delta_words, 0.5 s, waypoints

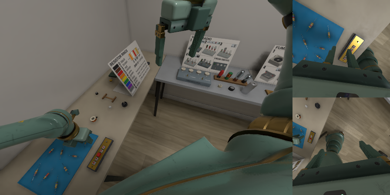R 91 145 281, 0 100 0, 91 0 41, 110. L -295 503 142, 1 100 2, 100 -1 -6, 34. Base. Camera 608, 0 77 64, 100 0 0

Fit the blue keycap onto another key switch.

R right 0 L left 133 down 10 away 30 tipaway 3 ccw 39 tipleft 1 B500500500
